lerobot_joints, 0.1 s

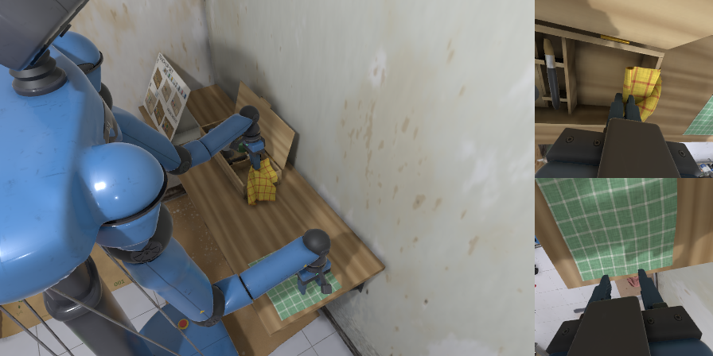R joints 1 5 98 0 -103 -90, 462 -236 877, 0 0 -100, 100 -3 0, 50. L joints 14 25 74 9 -101 -12, 563 296 905, 0 -15 -99, 1 -99 15, 8. Torso joints 756. Base. Camera 78 -659 1900, 35 62 -71, 87 -50 -1
{"right_j1.pos": 1.3, "right_j2.pos": 5.3, "right_j3.pos": 97.8, "right_j4.pos": -0.4, "right_j5.pos": -103.4, "right_j6.pos": -89.8, "right_grip.pos": 53, "left_j1.pos": 14.4, "left_j2.pos": 24.7, "left_j3.pos": 74.1, "left_j4.pos": 8.9, "left_j5.pos": -101.0, "left_j6.pos": -12.3, "left_grip.pos": 9, "t1.pos": 756.2, "forward.pos": 0.0, "left.pos": 0.0, "turn_left.pos": 0.0}

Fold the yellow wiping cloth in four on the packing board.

{"right_j1.pos": 1.3, "right_j2.pos": 5.4, "right_j3.pos": 97.7, "right_j4.pos": -0.4, "right_j5.pos": -103.4, "right_j6.pos": -89.8, "right_grip.pos": 53, "left_j1.pos": 18.0, "left_j2.pos": 26.6, "left_j3.pos": 67.4, "left_j4.pos": 11.5, "left_j5.pos": -98.1, "left_j6.pos": -16.6, "left_grip.pos": 8, "t1.pos": 756.2, "forward.pos": -0.2, "left.pos": 0.1, "turn_left.pos": 0.0}
